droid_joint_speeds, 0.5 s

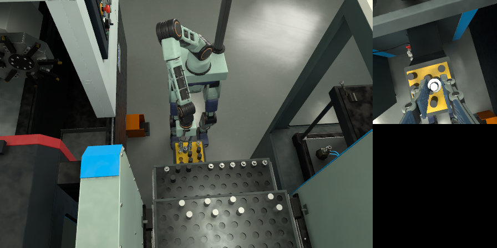R joints 59 35 50 117 -47 31 24, 506 -135 224, 26 -1 -97, -4 -100 0, 24. Torso joints 455. Base. Camera 1144 -276 1723, -46 10 -88, 13 99 4

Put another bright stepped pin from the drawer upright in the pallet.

[-0.40, 0.27, -0.64, 0.06, -0.57, -0.49, 0.47, 0.90, 0.000, 0.000, 0.000, 0.000]
